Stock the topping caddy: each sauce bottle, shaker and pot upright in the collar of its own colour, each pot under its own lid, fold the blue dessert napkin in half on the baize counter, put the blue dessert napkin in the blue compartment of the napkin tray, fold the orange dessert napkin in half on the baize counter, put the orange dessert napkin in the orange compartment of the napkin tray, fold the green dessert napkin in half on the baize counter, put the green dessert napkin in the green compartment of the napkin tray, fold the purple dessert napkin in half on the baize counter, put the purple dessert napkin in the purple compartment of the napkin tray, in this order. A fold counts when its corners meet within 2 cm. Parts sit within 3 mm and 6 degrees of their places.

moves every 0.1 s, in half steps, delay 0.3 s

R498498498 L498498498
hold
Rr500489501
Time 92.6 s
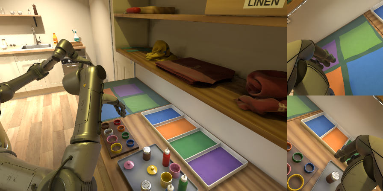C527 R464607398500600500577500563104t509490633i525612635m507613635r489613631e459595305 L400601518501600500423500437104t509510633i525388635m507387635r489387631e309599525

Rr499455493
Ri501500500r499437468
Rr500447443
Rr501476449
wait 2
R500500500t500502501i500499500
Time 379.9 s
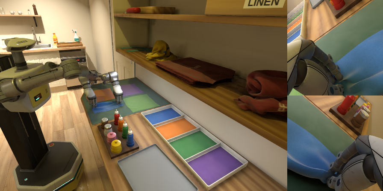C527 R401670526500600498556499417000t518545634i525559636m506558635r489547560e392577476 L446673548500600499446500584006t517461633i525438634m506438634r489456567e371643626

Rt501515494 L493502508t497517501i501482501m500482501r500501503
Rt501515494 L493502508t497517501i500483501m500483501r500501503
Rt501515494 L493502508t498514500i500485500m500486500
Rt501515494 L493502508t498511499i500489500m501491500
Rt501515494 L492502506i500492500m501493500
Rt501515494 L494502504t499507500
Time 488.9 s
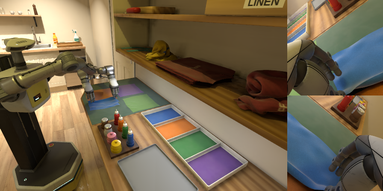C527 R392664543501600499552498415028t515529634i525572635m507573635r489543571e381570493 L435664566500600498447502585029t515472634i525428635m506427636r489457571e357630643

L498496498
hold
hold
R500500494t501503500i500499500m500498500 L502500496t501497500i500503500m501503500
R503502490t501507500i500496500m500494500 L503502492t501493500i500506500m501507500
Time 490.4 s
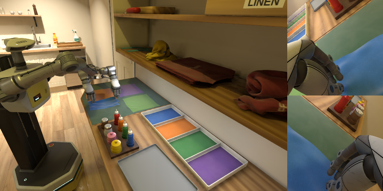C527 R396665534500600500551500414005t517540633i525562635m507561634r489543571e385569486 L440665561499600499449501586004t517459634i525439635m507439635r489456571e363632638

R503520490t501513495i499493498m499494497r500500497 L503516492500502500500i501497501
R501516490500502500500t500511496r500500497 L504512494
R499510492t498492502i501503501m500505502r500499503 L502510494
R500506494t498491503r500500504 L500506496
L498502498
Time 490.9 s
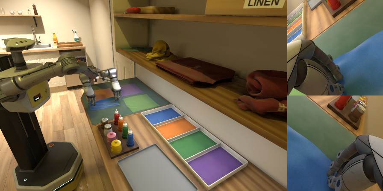C527 R398670532499600499550500413000t518548631i525558634m506556632r489544568e387573484 L441670559499600499450500587006t517461635i526438635m507439636r489456572e365635636

hold
R498498498
hold
L498498498
R498500498 L498500498
hold
R498502498 L498502498
hold
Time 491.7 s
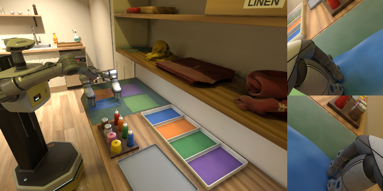C527 R398672531499600499549500413006t517539634i526561635m507562635r489544571e387573484 L442672558500600499450501587006t517461635i526438635m507439636r489456572e365636636

R498502498 L498502498
hold
R498500498 L498502498
R498500498
L498500498
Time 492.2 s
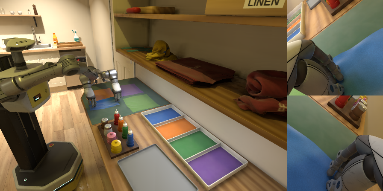C527 R398672531499600499549499413006t517539634i526561635m507562635r489544571e387574484 L442672558500600499450500587006t517461635i526438635m507439636r489456572e364636636

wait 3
R500500498
R500502498
R498502498 L498502498
hold
L498500498
hold
hold
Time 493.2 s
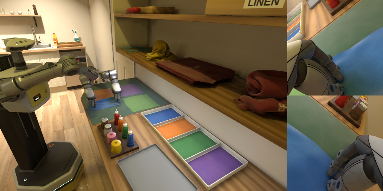C527 R398673531499600499549500413006t517539634i526561635m507562635r489544571e387574484 L442673558500600499450500587006t517461634i526438635m507439636r489456572e364636635

Ri500501501 Lt500500499
R500502494 L500502494m499499499
R503502492t500500501 L501500490
R505502488 L505500486
R507502484t500502500 L507500484t500497499m500501500r500500499
R507502480i500501500 L507500482t501491498i499503499m500505499r500500497
R509502477t501504499 L509500479t501485495i499506498m500507497
R509502477t501504499 L509500477t501486495m500507497r500500497
R508500475 L510498475t500492497m500504499r500500497
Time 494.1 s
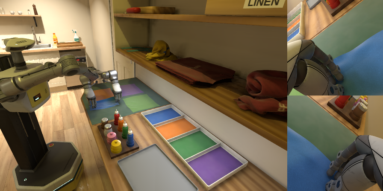C527 R400673528499600500549500413008t516537635i526561636m507562635r489544571e388574482 L443673555499600499450500587002t517459633i525441634m506439634r489456571e367637633

R510500473i500501500 L510498475t499496499i499502500m500501501r500500497
R510500473 L510500475t499498500i500501500m500499501r500500497
R510500473 L510500473t499499500r500500497
R510502473t500500499 L510500473t499500500i500499500r500499497
R510500475 L512500473t499501501i500499501m500498501
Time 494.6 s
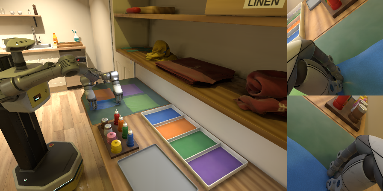C527 R403673523499600499549500413005t517541634i525561635m507562635r489544571e390573477 L446673550499600499450500587000t518454632i525443634m506444633r489456566e371638629

R510500475 L512500473t499502501i500498501r500499500
R512500475 L510500473t499502501r500500502
R510500475t500499500 L510502473r500500503
R510500475t500503499i500498499m500498499r500500499 L510502473t500501500r500501503
R510500475t500508498i499496499m500496499r500500497 L510502475r500501503
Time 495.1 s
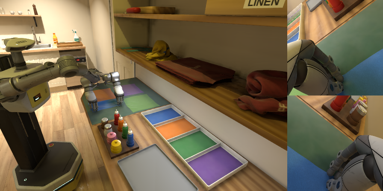C527 R406673516499600499550500413005t517540634i525561635m507562635r489544571e391572471 L450673543499600499450500587000t517457634i525442635m506442634r489455564e375638623

R510500475t501511497i499495499m500495498 L510502475m501499501r500501503
R511500477t500509497i499496499r500500497 L509500477
R509500479t499493502i501504501m500504501r500500502 L507500478t500499500
R505502486i501505501 L505500484r500500501
Ri502506502m500504502r500500503
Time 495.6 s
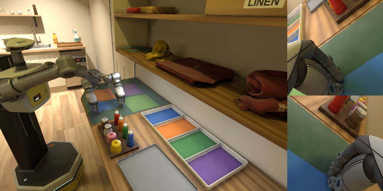C527 R409673511499600499549500413000t518547632i525557634m507557633r489544568e392571466 L453673537499600500450500587002t517459634i525441635m507441635r489457568e379639618

Ri501504501 L500500496r500500501
R498502498t499496501i501503501
Rt499496502
Rt499495502
R498498498t499495502i500503501 L498496498
R498494500t499494501 L498490500
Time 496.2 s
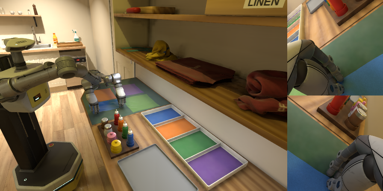C527 R410673509500600499549499413004t517542634i526561635m507562635r489544571e392571465 L454673535500600499450500587003t517460634i525441635m507441635r489457570e380639616

R494488506t499495501i500499500 L496484504
R489484515t500498500 L491480511
R483486523t500502499i500498499 L485484517t500502500i501498500m500497500r500500502
R482492527t501503499 L483492519
R486502525 L485502517
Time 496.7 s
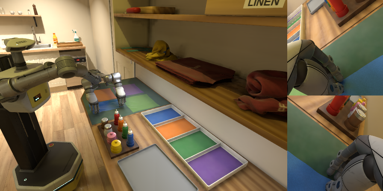C527 R409671510499600499550500413010t516536635i526563636m507562635r489544571e391570466 L453671536500600499450500587002t517459634i525441635m507441635r489457570e380638618

R489510517 L489510513i500499501
R493512508 L492514506
R494510502 L494512500
R496506500 L496506498
R498502498 L498502498
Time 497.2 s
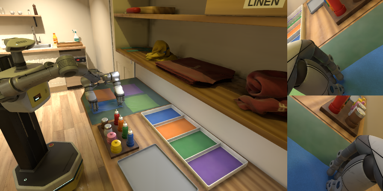C527 R406672516499600499549499413007t517539634i526562635m507562635r489544571e391571471 L450672540500600499450501587006t517461634i526438636m507438635r489457572e377638622

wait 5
Rt500500501
L498500498i500500499
hold
Rt500499500 Lt500500501
L498502498
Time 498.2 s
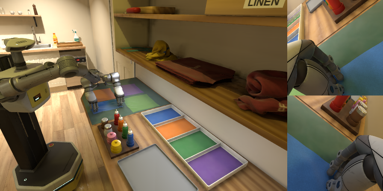C527 R406673516499600499549500413006t517540635i526562635m507562635r489544571e391572471 L450673541500600499450500587006t517461634i526439635m507438635r489457572e376639622

hold
R500502496 L500502496i500500501
R501502492 L501502492
R503500488t500499500 L503502490
R505502486 L505502486t500499499
R507502484 L507500484
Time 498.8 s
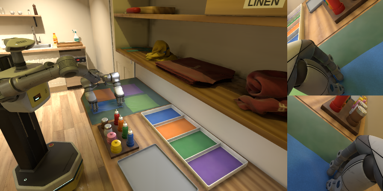C527 R406673516499600499549500413007t517539635i526562635m507562635r489544571e391572471 L450673540500600499450500587007t516462635i526438636m507438635r489457572e377639621

R509502479 L507500482t501497498
R511502477t501503499 L509500479
R508502475t501504499 L509500477t500498499
R508500473t501504499 L510500475t500500501i500499500
R510500473t501504499 L510500475t500501501
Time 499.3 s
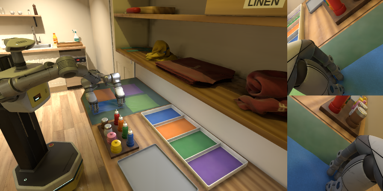C527 R408673512499600500549500413009t516536635i526562635m507562635r489544571e392571467 L452673536499600499450500587005t517460634i526439636m507438635r489457572e379639618

R512500473 L510500475i500497500
R510500475t500501500 L510502475i500499500
R510500475 L510502475
R510500475t500499501i500500501 L510500473t501497499
R510502473 L510500475
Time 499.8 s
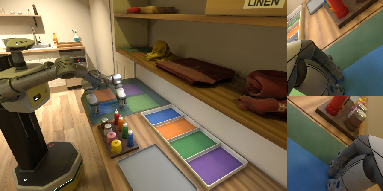C527 R412673506499600499549500413004t517541634i526561635m507561635r489544571e392571462 L455673530499600499450500587008t516463635i525438635m507438635r489457572e383639612

R510502473 L510500473
R512502473i500501500 L510500475t500498500
R512502473 L510500475
R512502473t501503499 L510500475
R512502473t501504498 L512502475
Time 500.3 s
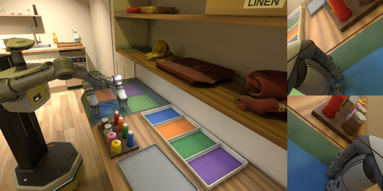C527 R415673500499600500550500413008t516537635i526561636m507562635r489544571e393570456 L459673524499600499450500587006t517461634i525438635m507438635r489457572e386639606

R510500475 L512502473
R510500475t501503499 L510500473
R510500475t500500501 L508500475
R511500477t500499501 L509500477t501497499
R509500479 L507500480
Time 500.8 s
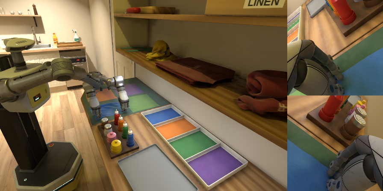C527 R418673494499600499549500413004t517541633i526561635m507562635r489544571e393570451 L462673518499600500450500587007t517461635i525438635m507438635r489457572e389638600

R507502482 L507500484
R503502486 L505500486
R503502488 L503500488
Lt500500499
hold
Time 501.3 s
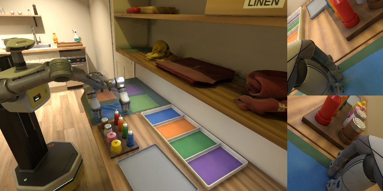C527 R420673489499600499550500413007t516538635i526561635m507562635r489544571e393569447 L464673514499600499450500587004t517459634i525439635m507438635r489457572e391638595

hold
Lt500501501
Rt501503499
R498500498 Lt500501501i501499501
R498496498 L498494500
